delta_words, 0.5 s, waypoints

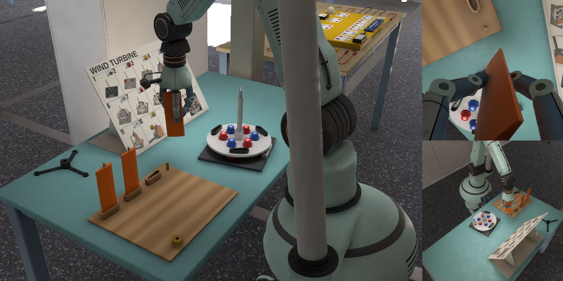R -97 546 1084, 0 100 0, -5 0 100, 9, tips 0 -14 147, 10 6 144, -10 7 145. Base. Camera 713, 0 50 86, 100 0 0

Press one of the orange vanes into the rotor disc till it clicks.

R right 12 up 1 away 18 cw 21 close 9t499519489i499490497m507485493
